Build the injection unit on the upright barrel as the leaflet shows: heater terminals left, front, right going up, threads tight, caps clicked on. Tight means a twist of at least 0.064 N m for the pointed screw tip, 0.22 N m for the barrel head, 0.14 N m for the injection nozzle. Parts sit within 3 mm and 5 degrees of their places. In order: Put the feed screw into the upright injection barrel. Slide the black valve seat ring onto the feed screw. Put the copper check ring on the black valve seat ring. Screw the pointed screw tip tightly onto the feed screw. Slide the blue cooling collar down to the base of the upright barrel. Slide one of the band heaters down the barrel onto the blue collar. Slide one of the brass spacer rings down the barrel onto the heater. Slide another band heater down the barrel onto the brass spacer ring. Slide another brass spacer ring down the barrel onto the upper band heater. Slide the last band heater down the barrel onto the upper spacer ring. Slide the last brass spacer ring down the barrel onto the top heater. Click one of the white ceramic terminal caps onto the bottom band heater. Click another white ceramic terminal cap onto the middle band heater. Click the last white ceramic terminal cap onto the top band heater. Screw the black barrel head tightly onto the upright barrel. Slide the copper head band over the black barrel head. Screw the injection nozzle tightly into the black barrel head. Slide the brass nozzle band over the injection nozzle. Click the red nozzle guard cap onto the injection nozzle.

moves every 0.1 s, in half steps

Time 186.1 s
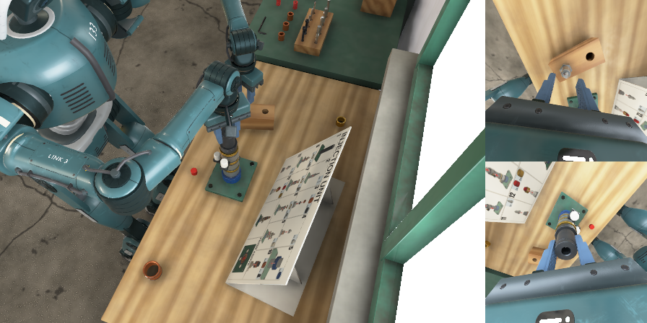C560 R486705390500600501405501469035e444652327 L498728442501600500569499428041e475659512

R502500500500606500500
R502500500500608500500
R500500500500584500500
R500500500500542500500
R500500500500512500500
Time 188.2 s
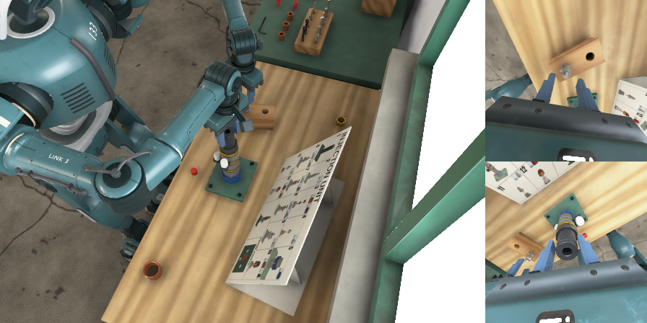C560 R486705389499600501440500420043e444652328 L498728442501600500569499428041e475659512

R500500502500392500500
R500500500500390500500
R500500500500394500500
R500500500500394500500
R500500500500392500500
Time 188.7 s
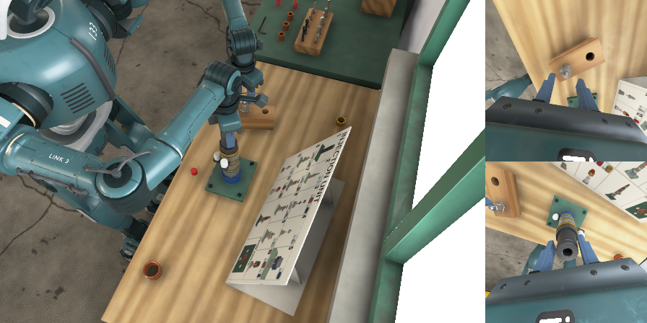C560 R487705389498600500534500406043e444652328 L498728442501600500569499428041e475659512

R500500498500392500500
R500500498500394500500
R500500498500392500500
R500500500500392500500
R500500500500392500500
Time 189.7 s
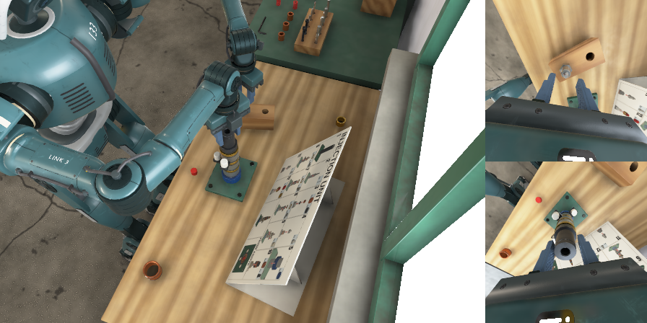C560 R488705390501600498574500567043e444652328 L498728442501600500569499428041e475659512

R500500500500392502500
R500500502500392500500
R500500500500390500500
R500500500500392500500
R500500500500394500500
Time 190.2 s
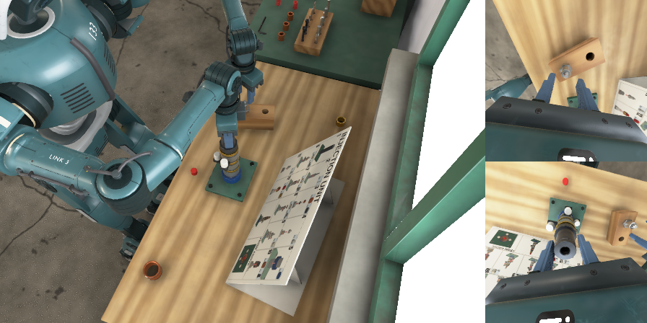C560 R487705390501600499494501600043e444653328 L498728442501600500569499428041e475659512

R500500500500392500500
R498500500500392500500
R498500500500416500500
R500500500500458500500
R500500500500488500500
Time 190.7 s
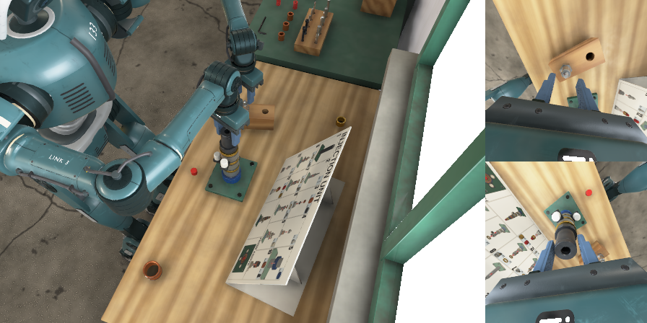C560 R487705390502600501426501567043e444653328 L498728442501600500569499428041e475659512

R500500500
hold
R500500500500500500460
R500500500500500500460
R500500500500500500460
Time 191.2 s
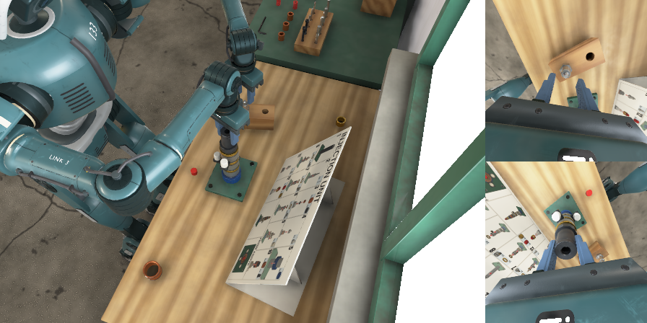C560 R487705390502600501425501567035e444653328 L498728442501600500569499428041e475659512

R500500500
hold
hold
R500500500500524500500
R500500500500566500500
R500500500500596500500
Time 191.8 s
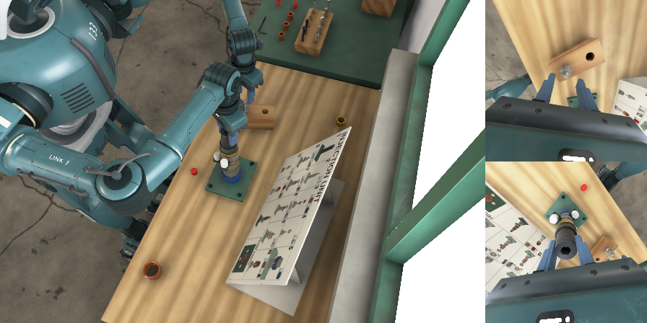C560 R487705390502600500449501586034e444653328 L498728442501600500569499428041e475659512

R500502500500606500500
R500500500500608500500
R500500502500606500500
R500500502500608500500
R500500502500608500500
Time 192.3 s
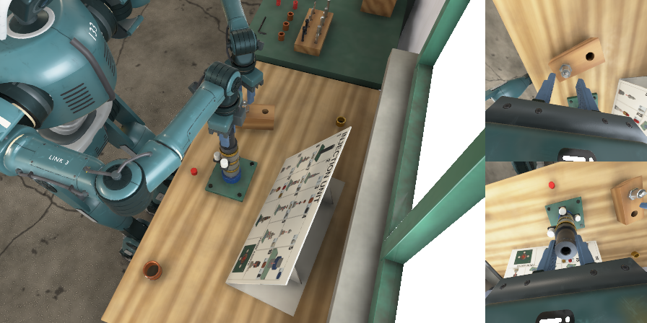C560 R488705390501600499543501590034e444653327 L498728441501600500569499428041e475659512

R500500502500606500500
R499500504500608500500
R499500504500608500500
R501500504500608500500
R501500504500608500500
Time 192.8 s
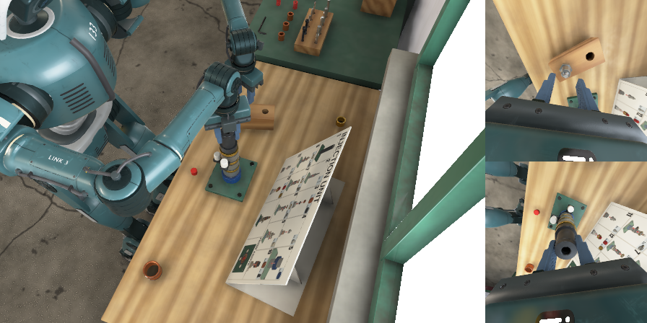C560 R487705389500600498599501514034e444653327 L498728441501600500569499428041e475659512

R504500503500608500500
R504500503500608500500
R503500505500608500500
R503500505500608500500
R503500505500606500500
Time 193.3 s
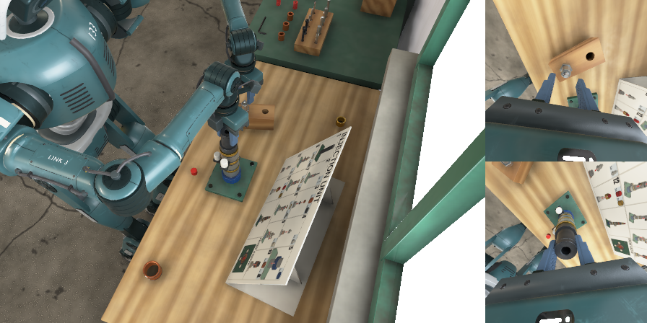C560 R486705388498600499566501425034e444652327 L498728442501600500569499428041e475659512

R504500503500608500500
R504500503500608498500
R504500503500608498500
R506500503500608498500
R506500501500608498500
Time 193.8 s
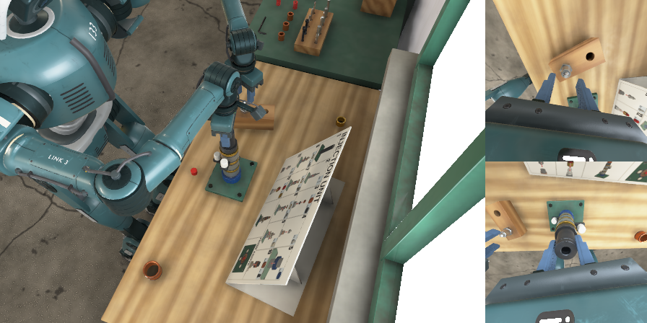C560 R486705389498600501475501403034e444652327 L498728442501600500569499428041e475659512

R504500501500608500500
R504500499500608500500
R504500499498608500500
R504500499498608500500
R504500499498610500500
